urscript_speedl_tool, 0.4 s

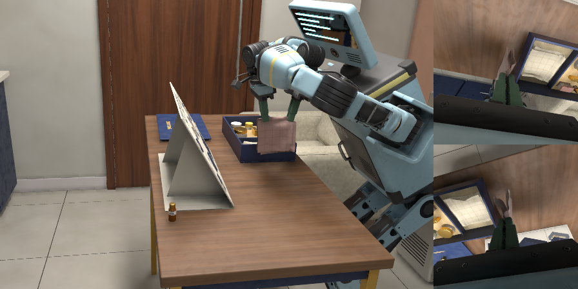R 261 406 1362, -21 98 -4, 18 0 -98, 3. L 174 405 1346, 21 98 3, -18 0 98, 4. Base. Camera 589, 1 35 94, 100 -4 0

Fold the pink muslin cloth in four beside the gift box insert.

speedl(in_tool([0.000, 0.000, 0.000, 0.00, 0.00, 0.00]), a=5) # right
rq_move(255) # right
speedl(in_tool([0.000, 0.000, 0.000, 0.00, 0.00, 0.00]), a=5) # left
rq_move(241) # left
set_base([0.000, 0.000, 0.000])
